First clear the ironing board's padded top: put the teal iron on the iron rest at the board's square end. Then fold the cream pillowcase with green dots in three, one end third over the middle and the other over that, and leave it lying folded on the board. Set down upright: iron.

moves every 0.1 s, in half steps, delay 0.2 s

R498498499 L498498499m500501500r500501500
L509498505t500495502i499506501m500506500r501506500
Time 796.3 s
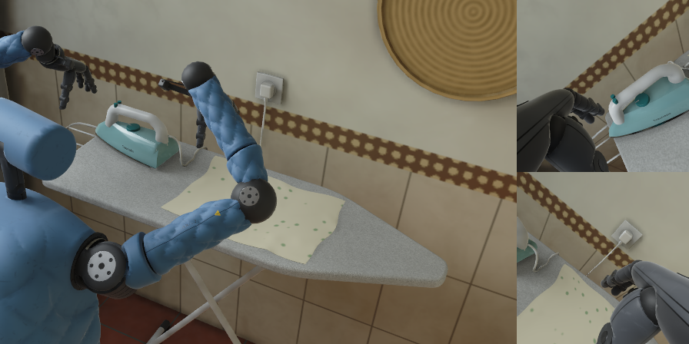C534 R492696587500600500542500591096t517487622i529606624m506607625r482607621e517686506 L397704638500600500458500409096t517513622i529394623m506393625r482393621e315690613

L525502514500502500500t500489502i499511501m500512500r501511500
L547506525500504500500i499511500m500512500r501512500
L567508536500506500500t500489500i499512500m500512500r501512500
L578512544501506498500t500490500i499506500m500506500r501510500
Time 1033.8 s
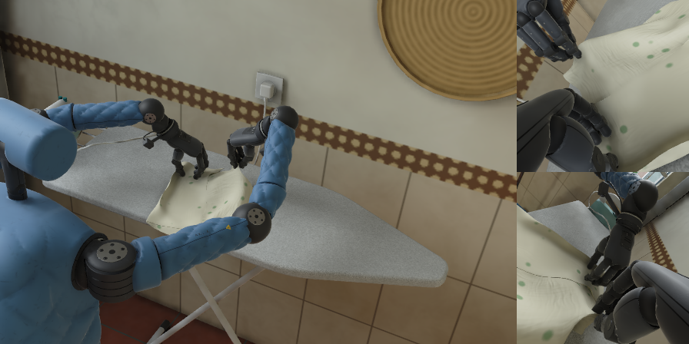C534 R511735613499598518411491544000t515543622i524555625m506549623r487548621e518720530 L476754625500599511400500502022t517472624i525434624m506434624r486434621e376714611

Li500502500
hold
Rt505524489
Li500503500
hold
Ri498479491 L496492499500500500500t500501500i500501500m500499500r500499500
L494476498500498500500
L490464497501496498500m500499500r500499500
L485462493500496497500i500498500
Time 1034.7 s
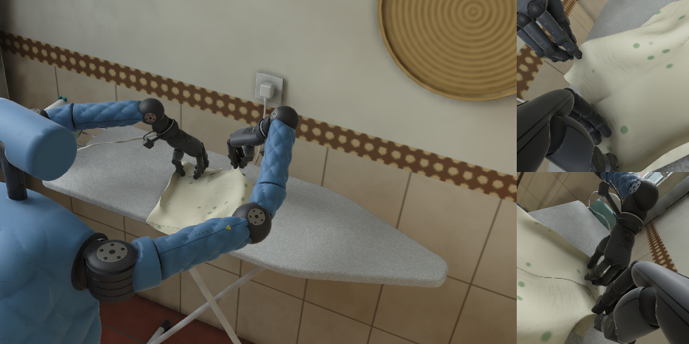C534 R512735613499598518411491544000t515543622i524555626m506549623r487548621e518720530 L476753625500599511400500502022t517473624i525435625m506434624r486434621e376714611

Rm500495497 L485472490501496496500t500501500m500499500r500499500
R496498499 L485484484500494494500i500498500
L479494479498492493500t500502500i500498500m500498500r500498500
L471498470499492492500
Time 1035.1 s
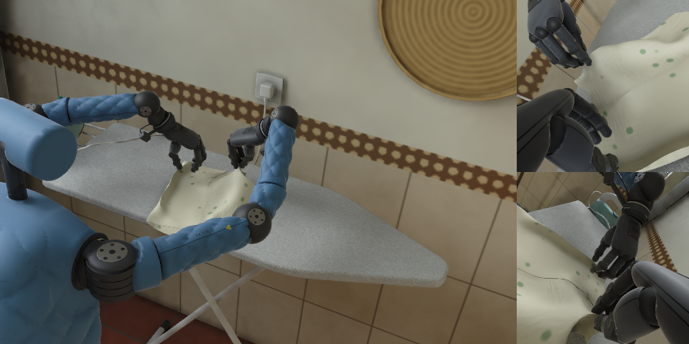C534 R512735613499598518411491544000t515542622i524555626m506549623r487548621e518720530 L474747624502599511400502499024t517473624i525434625m506433624r486433621e373711612

L464500459499492492500t500503500i500497500m500497500r500497500e456492517
L461502448498490490500
L456502441498488490500t500502500i500497500m500498500r500498500
L450506436498486487500t500503500i500497500m500497500r500497500
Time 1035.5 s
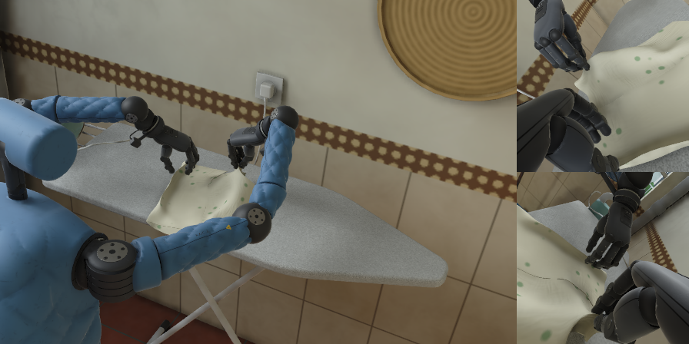C534 R511735613499598518411491544000t515542622i524555626m506549623r487548621e518720530 L468747618507599511401508492028t517476624i525431625m506431625r485431621e364709616

L454506440498488487500
L472504462
L490500487498498499500
hold
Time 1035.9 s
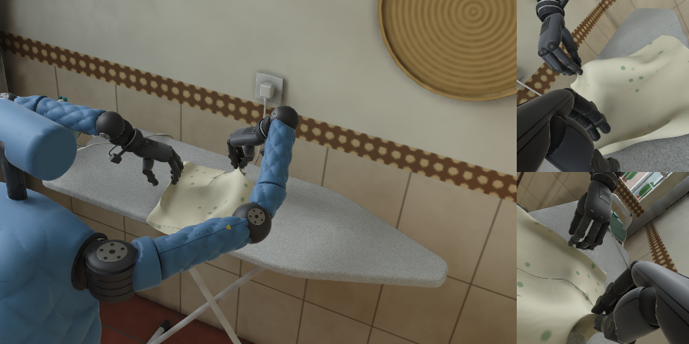C534 R511735613499598518411491544000t515542622i524555626m506549623r487548621e518720530 L459748605515598511403517483035t517479624i526428625m506427625r485427621e353708619

hold
hold
hold
Le502476494
Le500448487
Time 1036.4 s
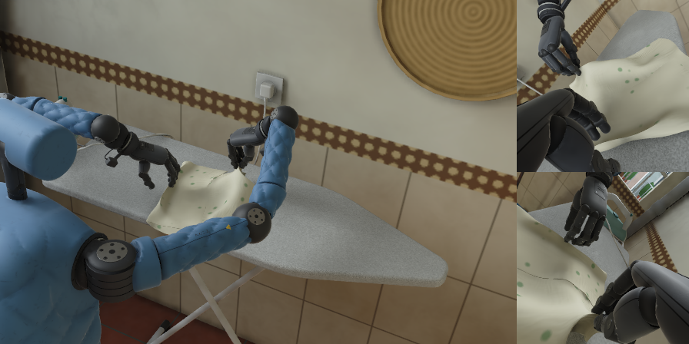C534 R511735613499598518411491544000t515542622i524555626m506549623r487548621e518720530 L458748604516598510403517482036t517479624i526427625m506427625r485427621e352709620

Le500436482
Le503438479
Le505442475
Le507446474
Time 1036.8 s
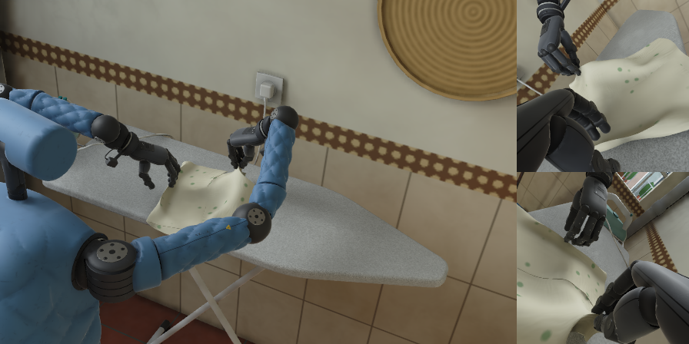C534 R511735613499598518411491544000t515542622i524555626m506549623r487548621e518720530 L458748604516598510403517482036t517479624i526427625m506427625r485427621e352699617

L497496500500500500500e509442468
L497500500e514446465
Le511460472
hold
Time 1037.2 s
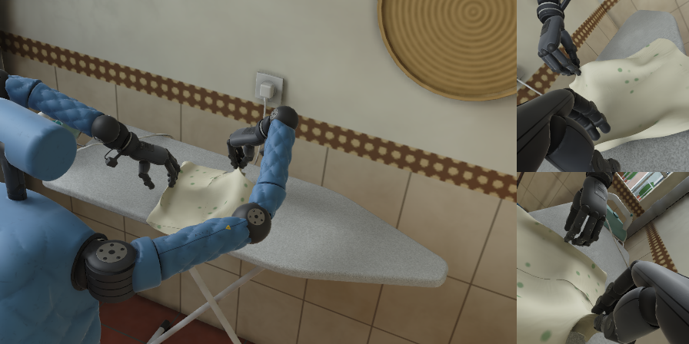C534 R511735613499598518411491544000t515542622i524555626m506549623r487548621e518720530 L458749604515598510403517482036t517479624i526427625m506427625r485427621e353685611

hold
hold
hold
L497498497t500499500i500501500m500501500r500501500
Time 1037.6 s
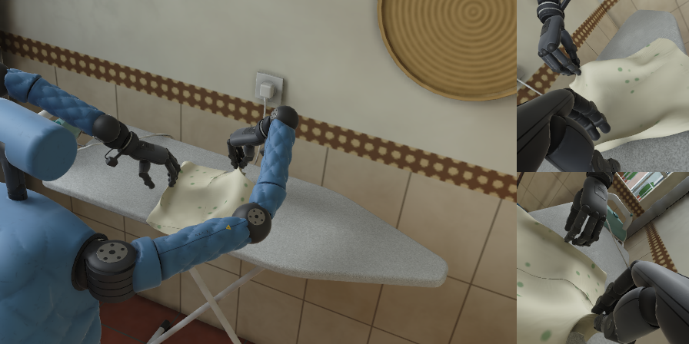C534 R511735613499598518411491544000t515542622i524555626m506549623r487548621e518720530 L458748604515598510403517482036t517479624i526427625m506427625r485427621e354680607

L497506497
L497516497
L497518497
L498514499
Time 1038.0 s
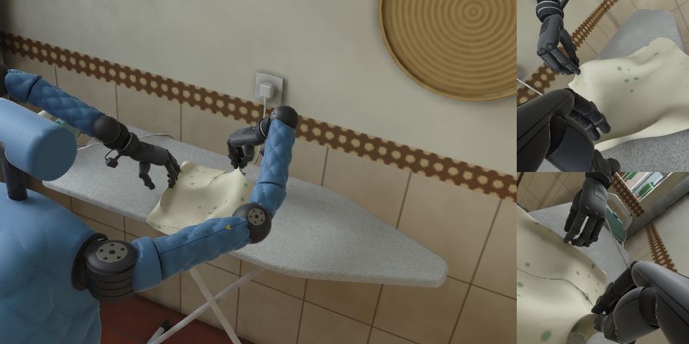C534 R511735613499598518411491544000t515542622i524555626m506549623r487548621e518720530 L458750604515598510403517482034t517479624i526428625m506427625r485427621e354680607

L498510499
L500506497t500497500i500503500m500503500r500503500
L500504497t500496499i500503499m500501500r501507500
L501500498t500491498i500506499m500502499
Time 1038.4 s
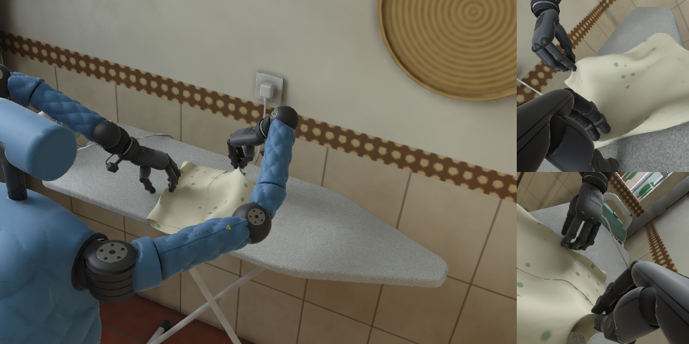C534 R511735613499598518411491544000t515542622i524555626m506549623r487548621e518720530 L458753604515598510403517482034t517478624i526428625m506428624r485428621e355682608

L504500498t501485497i499508498m500504499r500505500
L506498500t501487497
L506498500t501488497i499507499m500505500r500502500
L503498500t499506503i500499502m500502501r500504500
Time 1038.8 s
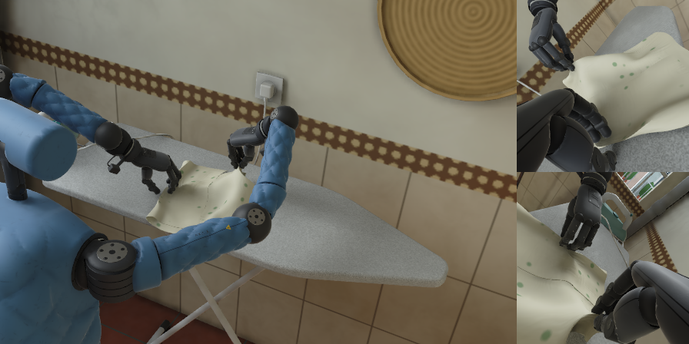C534 R512735613499598518411491544000t515542622i524555626m506549623r487548621e518720530 L460754604515598510403517482016t517466622i525436623m506431624r486435621e356683608

L503498500t499506503i500499502m500503501
L504498498t499504503i500501501m500504501r500505500
L504498498t500498501i500505500m500505500
L503498500t500496500i499505500m500505500r500505500
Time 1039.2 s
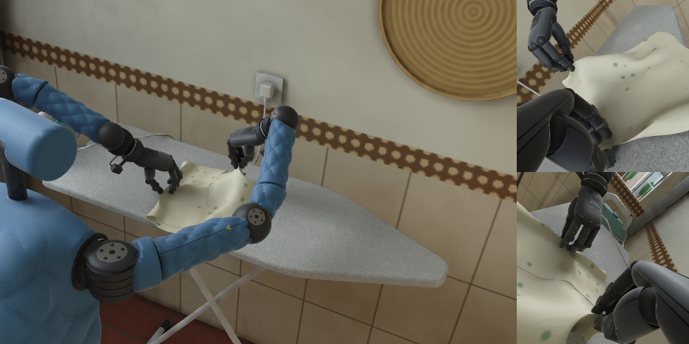C534 R511735613499598518411491544000t515542622i524555626m506549623r487548621e518720530 L461754604515598510403517482014t517467623i525438625m506435624r486439621e357683608

L503500500t500494500i500505500m500505500r500505500
L501498498t500495500i499506500m500505500r500505500
L500498497t500495500i499506500m500506500r500505500
L498498499t500494499i499507499m500506499r500505500
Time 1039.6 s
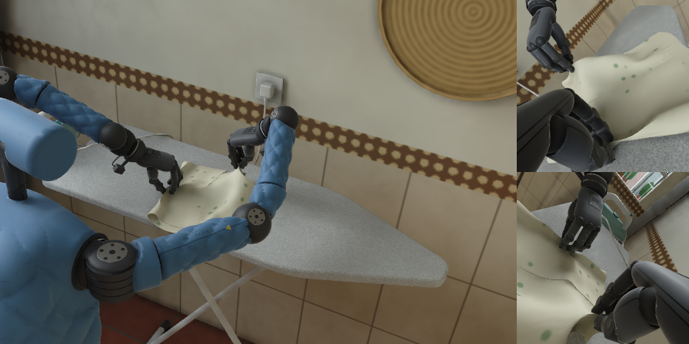C534 R512735613499598518411491544000t515542622i524555626m506549623r487548621e518720530 L462754604515598510403517482004t517462624i524444625m506441625r487445621e359684608

Lt500492499i499508498m500506499r500505500
Lt501496499i500504499m500507499r500504500
hold
Lt501491497i500506498m500503498
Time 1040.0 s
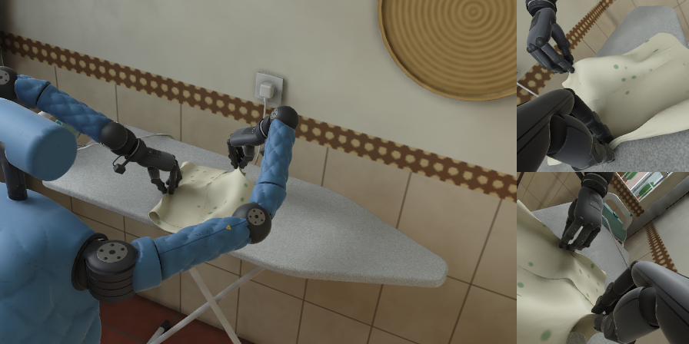C534 R512735613499598518411491544000t515542622i524555626m506549623r487548621e518720530 L463753604516598510403517482000t516463625i524446626m506445626r487451621e359684608

Lt502482495i499510497m500504497
Lt503475492i499513495m500506497
Lt504474490i499515494m500508496
R496496499 L494498500e501498498
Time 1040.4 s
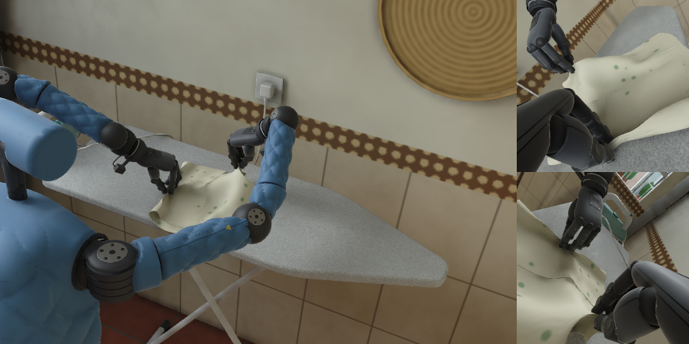C534 R512735613499598518411491544000t515542622i524555626m506549623r487548621e518720530 L463753604516598510403517482000t516462625i524447626m506446626r487452621e359684608

R493498502 L492498503t504475490
R488498505500502500500 L486496507500502500500
R484498507 L481496513e478514516
R477496509500504500500 L476496516500504500500e475526523
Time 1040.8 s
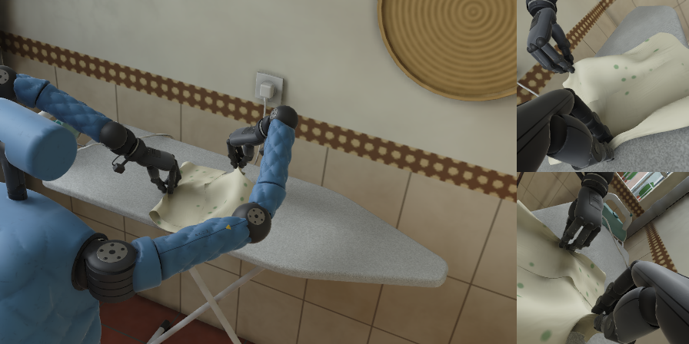C534 R511735613499598518411491544000t515542622i524555626m506549623r487548621e518720530 L462753605516598510403517483000t516461625i524447626m506445626r487452621e358683608

R474496512500504500500 L470496522500506500500e468528525
R469496515500506500500 L464496527500508500500e459518520
R462496520500508500500 L457496532500508500500e459516517
R458498522500508500500 L454498535500508500500e454516516
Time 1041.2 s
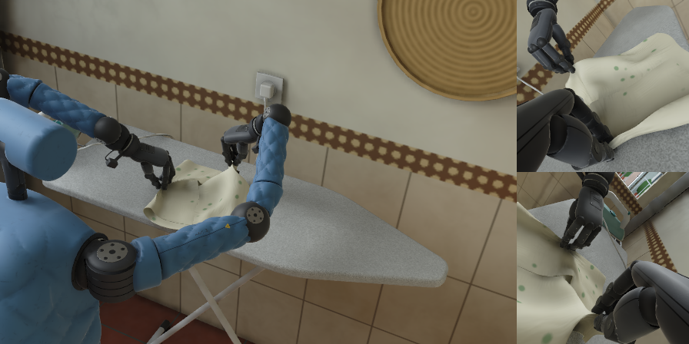C534 R507735616500598518412491547000t515542622i524555626m506549623r487548621e517720532 L457753609516598509402517486000t516461625i524447626m506445626r487452621e352686612

R455496522502506501500 L452498538500510500500
R455498522502508501500 L449498538500510500500
R454498523501508498500 L449498538500510500500
R454496523501508498500 L452498538500510500500
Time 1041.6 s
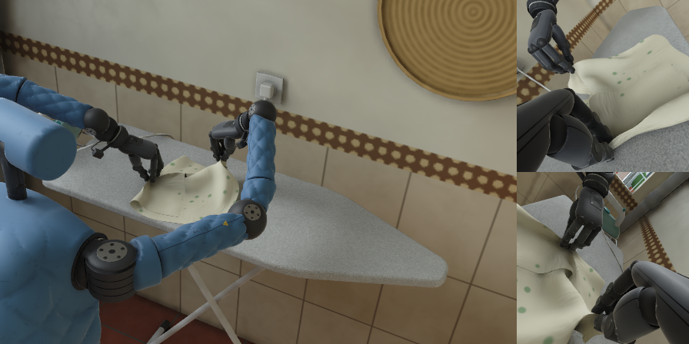C534 R498735621500598518415491552000t515542622i524555626m506549623r487548621e516721534 L447753618516598508402517493000t515461625i524447626m506445626r487452621e342689615

R458496522500508500500 L453498536500508500500
R466496518500506500500 L461498530500506500500
R471496512500504500500 L470498522500506500500e478518505
R479496509502504501500 L480498514e486516504
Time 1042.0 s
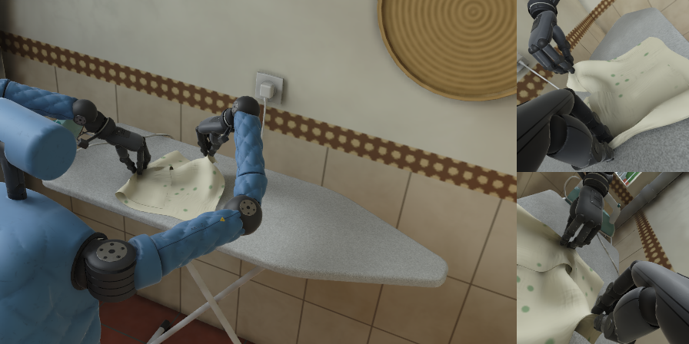C534 R489735627502598517418491557000t515542622i524555626m506549623r487548621e513721538 L437753626517598507402517499000t515461625i524447626m506445626r487452621e330696618

R485498505 L484496510502502501500e492514503
R490498502 L489500506502502501500e497510503
R496496499
hold
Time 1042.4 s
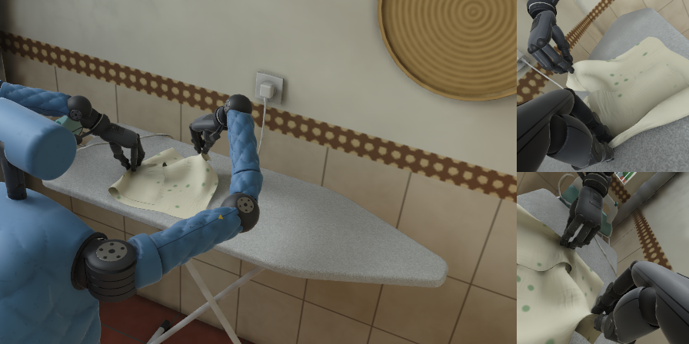C534 R485735629502598518419491559000t515542622i524555626m506549623r487548621e511721540 L433753630517598507401517502000t515461625i524447626m506445626r487452621e325699619

hold
hold
hold
hold
R501498496 L501496496
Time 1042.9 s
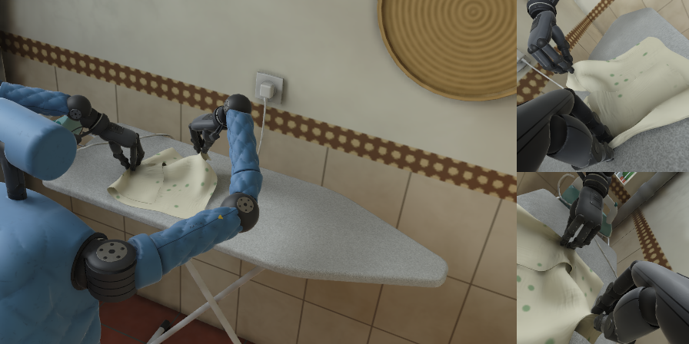C534 R485735629502598518419491558000t515542622i524555626m506549623r487548621e511721540 L433753630517598507401517502000t515461625i524447626m506445626r487452621e325699619

hold
hold
hold
R503500505501500496500
R507502514502500491500
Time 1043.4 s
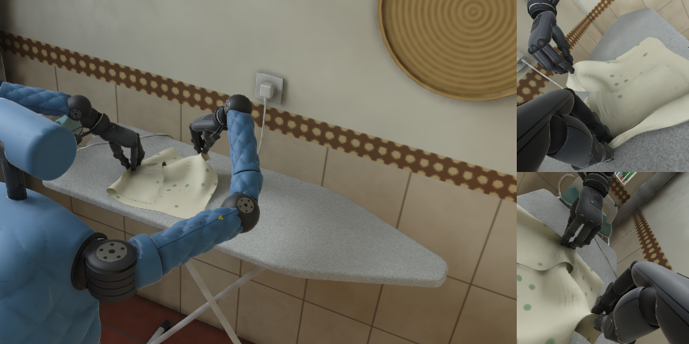C534 R485735629502598518419491559000t515542622i524555626m506549623r487548621e511721540 L433753629517598507401517502000t515461625i524447626m506445626r487452621e325699619

R508504518503500490500
R508504518505498488500
R511504518505498488500
R513504519506498487500
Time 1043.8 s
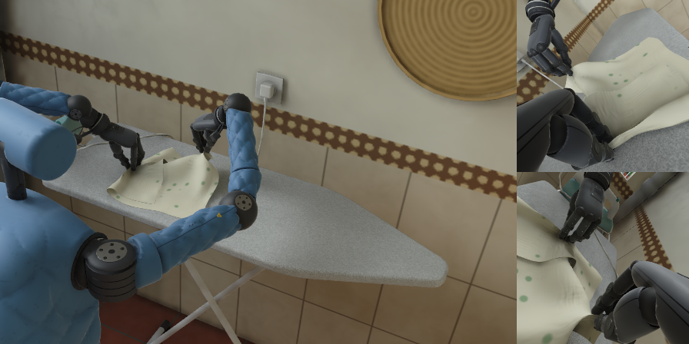C534 R487736632506598519419494558000t515542622i524555626m506549623r487548621e510720542 L433753629517598507401517502000t515461625i524447626m506445626r487452621e325699619

R511506520508498488500
R511506520506500487500
R513506522506500487500
R513506522506498487500
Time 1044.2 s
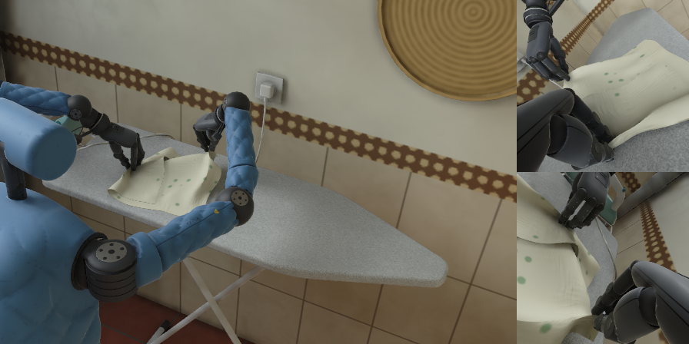C534 R490738637515596524418499557000t515542622i524555626m506549623r487548621e508719544 L433753629517598507401517502000t515461625i524447626m506445626r487452621e325699619

R506504511e489492509
hold
L500498497
hold
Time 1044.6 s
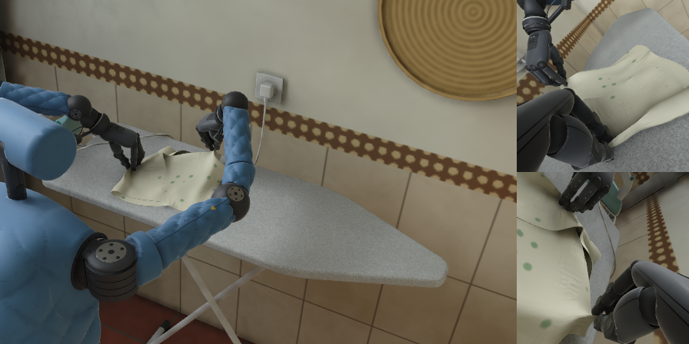C534 R493740641522594527417504556000t515542622i524555626m506549623r487548621e506718546 L433753630517598507401517502000t515461625i524447626m506445626r487452621e325699619

L498498499
hold
L494498498t503481493i499511496m500506497r500498500
L490500499t502489497i500506498m500504498r500496500
L489498498t501502499i500496499m500497499r499490500
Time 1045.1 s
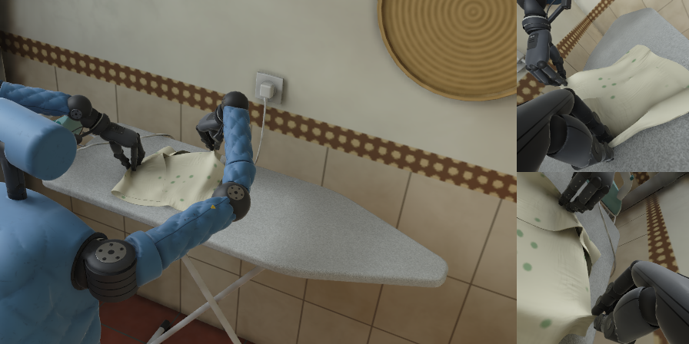C534 R493740641522594527417504556000t515542622i524555626m506549623r487548621e506718546 L433753630517598507401517502000t515461625i524447626m506445626r487452621e325699619

L490494499t501499499i500500499m500502499r500496500
L489482501t501503499i500497498m500497499r499493500
L490468502t501501499i500500498m500500499r500498500
R498496499 L490460502t501506499i501494498m500494499r499493500
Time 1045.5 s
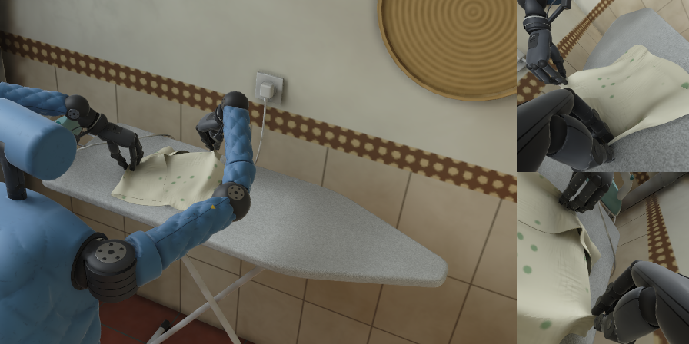C534 R493740641522594527417504556000t515542622i524555626m506549623r487548621e506718546 L432753630517598507401517502003t516463624i524443626m506444625r487445621e324700619

L492460506t501503499i500497499m500497500r500498500
L505468522507502501500t500507499i501493500m500493500r499493500
L520478538514504502500t500504500i500497501m500496500r500496500
L532486554520506501500t499508501i501492501m500492500r499491500e549504508
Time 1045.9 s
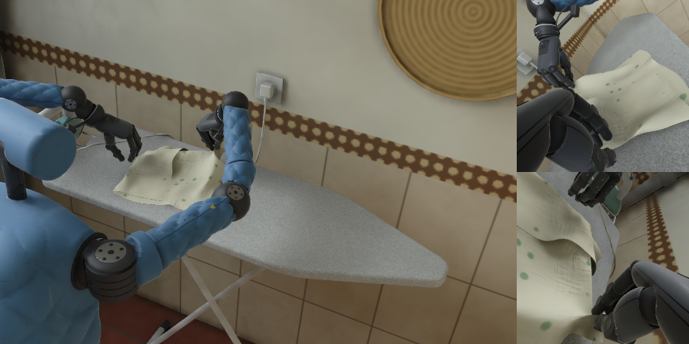C534 R493740641522594527417504556000t515542622i524555626m506549623r487548621e506718546 L430746631517598507401517502011t517467623i525439623m506439624r486440621e322698618

R500498497 L539492562523506501500t500508501i501492501m500492500r499491500e553504506
L538496554521506500500
L533500541518506500500
L532502530516504500500
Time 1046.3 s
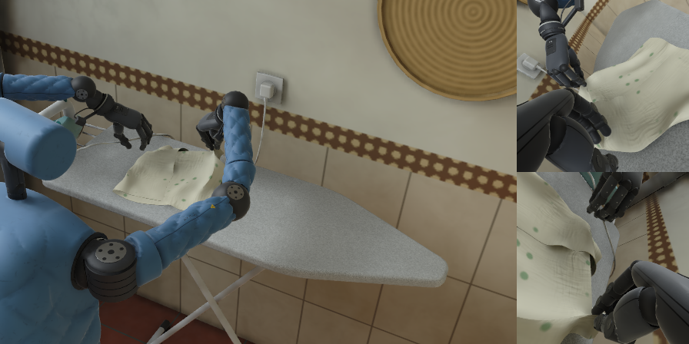C534 R493740641522594527417504556000t515542622i524555626m506549623r487548621e506718546 L436743643517597519402515508027t517475624i526431625m506431624r485431621e330698619

L536506523513502500500
L538510517513502500500
L535514512510502501500
L520510504506502500500
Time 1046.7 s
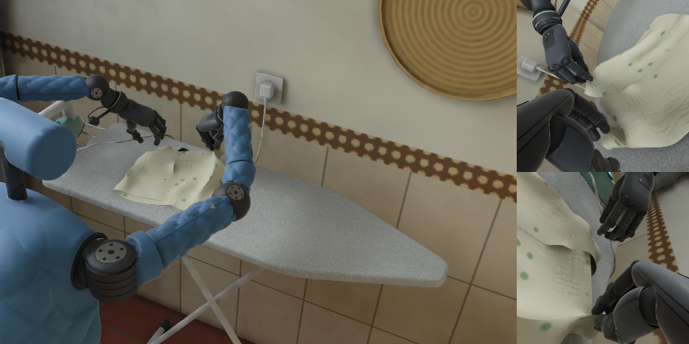C534 R493740641522594527417504556000t515542622i524555626m506549623r487548621e506718546 L444744651517594530402514513033t517478624i526428625m506428624r485428621e339700620

L507502498
hold
hold
L500502506505492494500i500501500m500501500r500501500
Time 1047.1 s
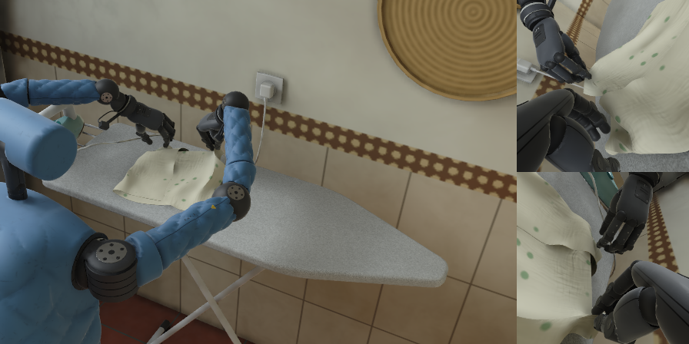C534 R493740641522594527417504556000t515542622i524555626m506549623r487548621e506718546 L449746653517593534402513515033t517478624i526428625m506428624r485428621e344702620

L505508512510486488500e500490497
L506512511510486488500
L505512507508492491500t500499500r500501500
L503514503504496495500
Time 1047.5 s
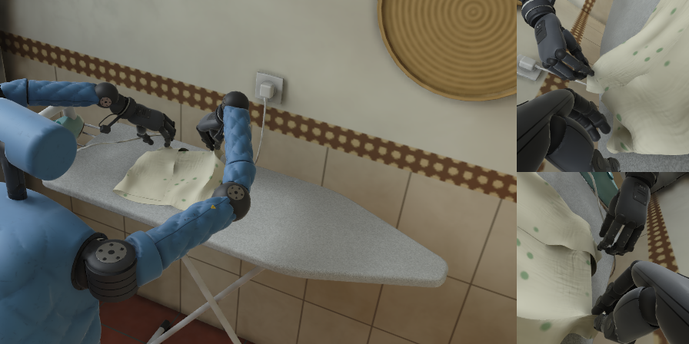C534 R493740641522594527417504556000t515542622i524555626m506549623r487548621e506718546 L450747655519590538402517511033t517478624i526429625m506429624r485428621e344700619

L502516501r500501500
L500516500t500499500i500501500m500501500
L500514500t500497500i500503500m500502500r500503500
L501508498i500502500m500501500r500505500
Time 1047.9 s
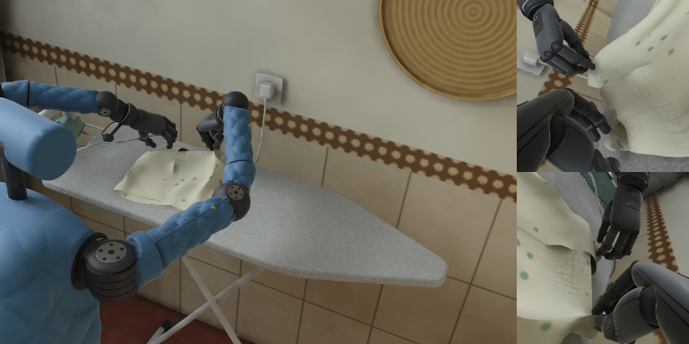C534 R493740641522594527417504556000t515542622i524555626m506549623r487548621e506718546 L452751656521588542402520507032t517477624i526429625m506429624r485429621e344700619

L505502497t500492498i500504499m500502499r500505500
L505498497t500496500i500505500m500504500r500504500
L505498497t500497500r500505500
L504500495t500499501i500504501m500504501
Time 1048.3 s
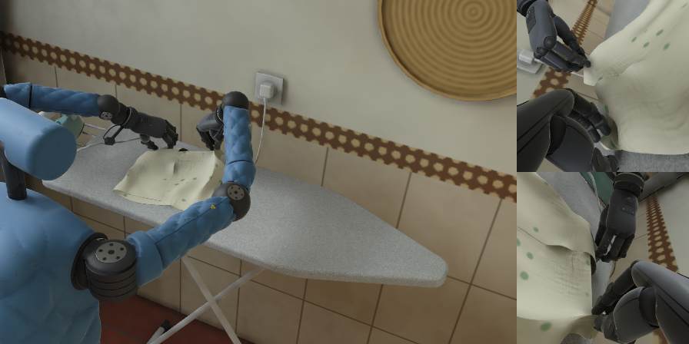C534 R493740641522594527417504556000t515542622i524555626m506549623r487548621e506718546 L452753657521588542402520507025t517473623i525432624m506431624r486434621e345701619

L505500494t500497500i500505500m500504500r500505500
L504500495t500496500i499506500m500505500
L505500497t500496500i499506500m500505500r500505500
L505498497t500496500i499506500m500505500r500505500
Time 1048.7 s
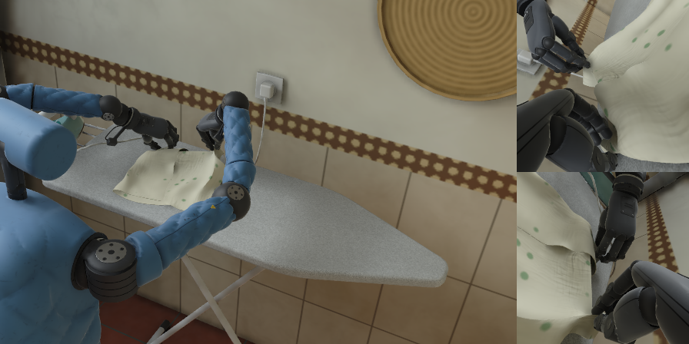C534 R493740641522594527417504556000t515542622i524555626m506549623r487548621e506718546 L454753656521588542402520507016t517470624i525438625m506436625r486439621e347702619

L505498497t500496500i499507499m500505500r500505500
Lt500495500i499507499m500505500r500506500
Lt500495500i499507499m500505500r500506500
Lt500494500i499507499m500505500r501506500
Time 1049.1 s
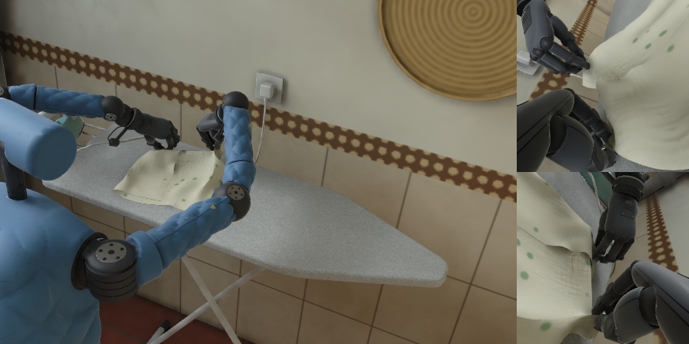C534 R493740641522594527417504556000t515542622i524555626m506549623r487548621e506718546 L455754656521588542402520507006t517466624i524445625m506442625r487445621e348702619

Lt501492499i500502499m500506500
L496500499t501496499m500506500
L493500502499498502500t501490497i500506498m500502498
L492500506499496502500t502482494i499510496m500504497
